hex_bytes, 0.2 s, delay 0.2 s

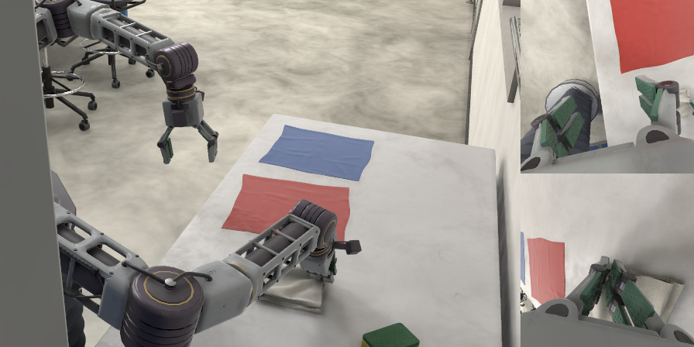R 180 842 1192, 21 83 52, -33 56 -76, 7. L -128 699 1432, 14 99 -2, 98 -14 -11, 95. Camera 889, 2 46 89, 100 -5 0

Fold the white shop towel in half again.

7FB8067E99757F1807EF380480380380080080026A
